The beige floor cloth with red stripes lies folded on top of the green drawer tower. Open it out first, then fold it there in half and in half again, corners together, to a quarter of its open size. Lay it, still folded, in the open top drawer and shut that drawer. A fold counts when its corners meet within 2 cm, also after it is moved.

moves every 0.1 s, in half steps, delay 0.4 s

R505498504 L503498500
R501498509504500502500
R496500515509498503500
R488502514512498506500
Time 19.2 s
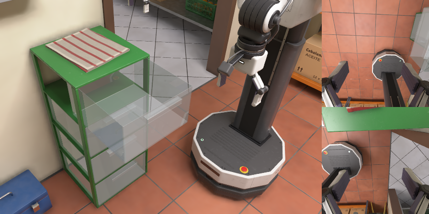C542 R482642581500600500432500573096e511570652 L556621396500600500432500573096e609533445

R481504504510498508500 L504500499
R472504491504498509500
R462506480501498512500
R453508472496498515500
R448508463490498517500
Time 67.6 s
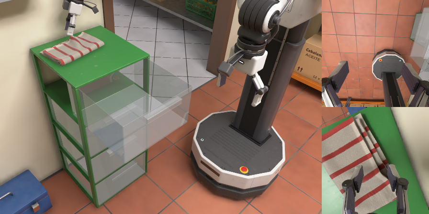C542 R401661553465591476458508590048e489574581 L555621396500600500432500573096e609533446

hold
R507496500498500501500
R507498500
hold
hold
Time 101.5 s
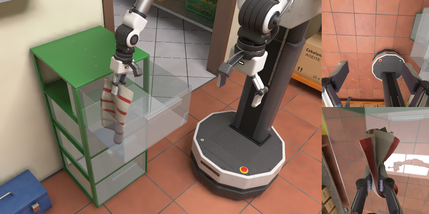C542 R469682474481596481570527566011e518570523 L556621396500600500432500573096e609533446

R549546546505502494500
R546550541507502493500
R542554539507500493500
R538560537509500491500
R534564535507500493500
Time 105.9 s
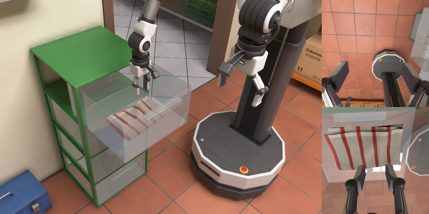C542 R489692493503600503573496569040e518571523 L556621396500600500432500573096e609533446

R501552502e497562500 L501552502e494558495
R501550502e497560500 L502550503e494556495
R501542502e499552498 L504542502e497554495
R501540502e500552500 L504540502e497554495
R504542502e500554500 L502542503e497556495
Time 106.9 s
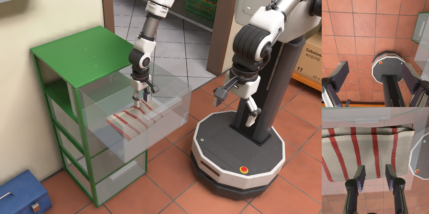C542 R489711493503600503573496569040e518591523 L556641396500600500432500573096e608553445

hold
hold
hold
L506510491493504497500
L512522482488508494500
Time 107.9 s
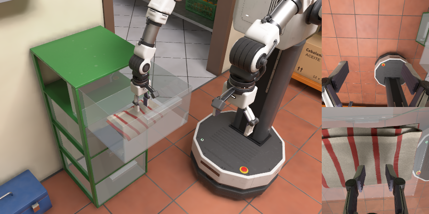C542 R489715493503600503573496569040e518594523 L557648394503600495434506575096e607560445

L475626496487518502500
L471626503487520506500
L465626510488520511500
L461626517489518515500
L460626523491518518500
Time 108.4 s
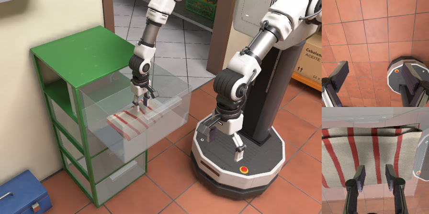C542 R489715493503600503573496569040e518594523 L553671389508599485445517582096e600575442

L460622533493516522500
L458620541493516525500
L459616550494514526500
L463612555495514528500
L467608564499514530500
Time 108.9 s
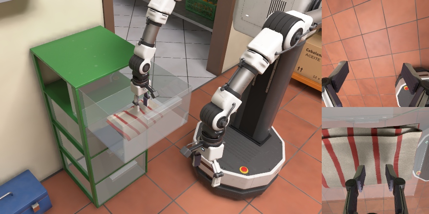C542 R489715493503600502573496569040e518594523 L543707392494597476458520589096e592604443

L471600567499512530500
L482572554497508524500
L487544541498506518500
L490530534499504516500
L491528533499502516500
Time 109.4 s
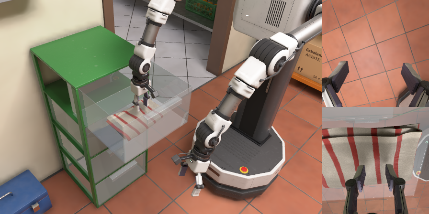C542 R489715493503600502573496569040e518594523 L533737406470592475466514593096e591628448

L492528535500504514500
L493534542500504514500
L498556567503506518500
L504574590503508522500
L512580604503508522500
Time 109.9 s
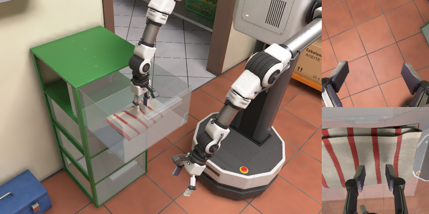C542 R489715493503600502573496569040e518594523 L529748414457587475468511594096e592636451

L516576611505510521500
L524574615505512518500
L530570620504514517500
L536568626505518514500
L538560625504520512500
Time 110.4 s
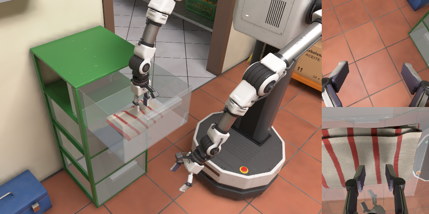C542 R489715493503600503573496569040e518594523 L529766434441578480472503596096e597656461

L535546610501520512500
L525528588497520509500
L516512565496522508500
L508504543495520506500
L505498521
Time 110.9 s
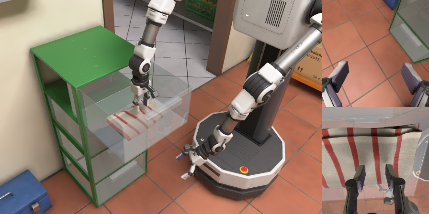C542 R489715493503600502573496569040e518594523 L536782462431572491485497599096e604671472

hold
hold
hold
hold
hold
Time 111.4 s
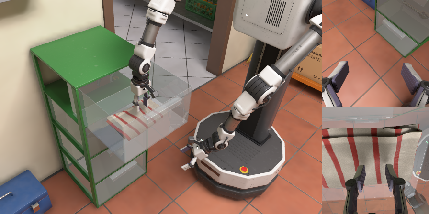C542 R489715493503600503573496569040e518595523 L539787477426567500501500600096e607676478

hold
L503496500
hold
L503496500
hold
L503496500
hold
L495486506500504507500
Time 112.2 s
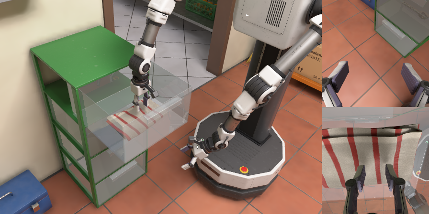C542 R489715493503600502573496569040e518595523 L539786477426567500501500600096e607676478

L483474514500510517500
L475460520501514526500
L474454526503514529500
L477454526504514527500
L482460527504514524500
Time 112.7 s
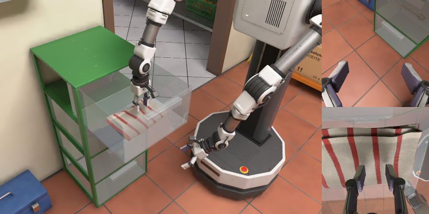C542 R489715493503600502573496569040e518595523 L539785478424565502502500600096e607676478

L491472516503510515500
hold
L501494502
hold
hold
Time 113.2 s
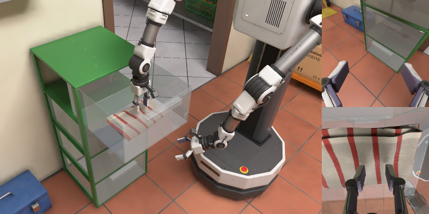C542 R489715493503600502573496569040e518595523 L532775484413547513514500599096e607676478

R517502525507500493484
R532506549516500484467
R541510566521500478500
R541512569521500478476
R531522552516498484500
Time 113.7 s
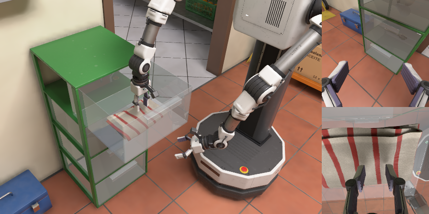C542 R489715494503600503573496569040e518595523 L532774484412546514515499599096e607675477

R521532530510498490500
R512536514
R506532505
R509520509
R514508512
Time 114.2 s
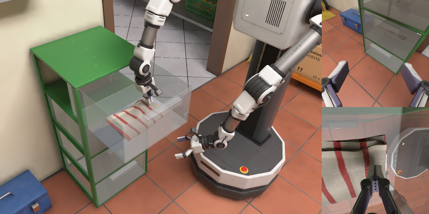C542 R498721508520596519570473567000e515599525 L532774484412546514515499599096e607676477

R517500515
R517500515
R517500515
R517500515
R517500515
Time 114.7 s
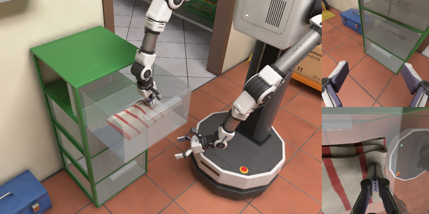C542 R500726510520596519569472566000e515603525 L532774484412545514515499599096e607675477

R516498516
R512498511
hold
hold
hold
